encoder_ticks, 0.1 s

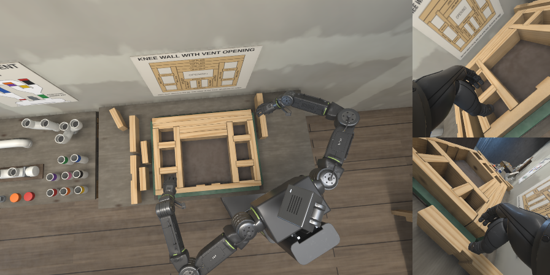R joints 94 61 -113 95 124 -45 -58, 504 -242 152, -1 1 -100, 29 96 1, 49, tips 12 8 104, 18 70 106, 3 70 105, -10 70 102, -23 72 91. L joints 111 107 -106 119 98 -61 -19, 383 421 249, 0 -1 -100, -88 48 0, 48, tips 13 -9 104, 18 -70 105, 3 -69 105, -10 -70 102, -23 -72 92. Torso joints 738. Base. Camera 311 263 1460, 18 -9 -98, -49 -87 0
3119,2743,760,3127,3459,1533,1383,49,12,8,104,18,70,106,3,70,105,-10,70,102,-23,72,91,3312,3267,841,3398,3165,1353,1834,48,13,-9,104,18,-70,105,3,-69,105,-10,-70,102,-23,-72,92,738,0,0,2048

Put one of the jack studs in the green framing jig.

3098,2743,755,3091,3447,1578,1418,49,12,8,104,17,71,106,3,70,105,-10,70,102,-23,72,92,3312,3267,841,3397,3165,1353,1834,48,13,-9,104,17,-70,105,3,-70,105,-10,-71,102,-23,-71,92,738,0,0,2048
